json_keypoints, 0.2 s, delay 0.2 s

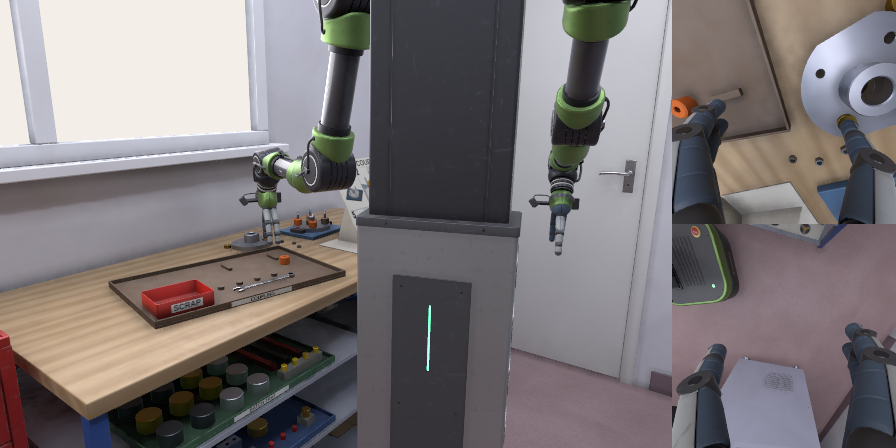R 600 -221 45, 0 0 -100, 100 0 0, 126, tips 0 -75 146, 12 74 147, -12 74 147. L 391 591 48, -10 -8 -99, 78 61 -13, 126, tips 0 73 145, 12 -71 147, -12 -71 147. Base. Camera -929 -129 436, 91 35 -23, 35 -94 -1
{"right": {"points": [600.0, -220.5, 165.0, 526.6, -220.6, 45.2, 672.7, -220.6, 44.8], "thumb": [0.0, -74.9, 145.6], "index": [11.5, 73.6, 146.7], "middle": [-11.5, 73.6, 146.7]}, "left": {"points": [403.9, 600.9, 167.3, 448.3, 635.9, 38.7, 334.6, 546.2, 58.0], "thumb": [0.0, 73.3, 145.2], "index": [11.5, -70.8, 146.8], "middle": [-11.5, -70.9, 147.0]}, "base": [0.0, 0.0, 0.000]}

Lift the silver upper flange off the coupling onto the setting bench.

{"right": {"points": [600.1, -220.7, 165.0, 526.7, -220.7, 45.2, 672.8, -220.7, 44.7]}, "left": {"points": [404.2, 597.4, 166.1, 447.4, 631.0, 37.4, 335.3, 543.0, 57.2], "thumb": [0.0, 70.0, 146.4], "index": [11.5, -70.2, 146.8], "middle": [-11.5, -70.3, 146.6]}, "base": [0.2, 0.0, -0.001]}
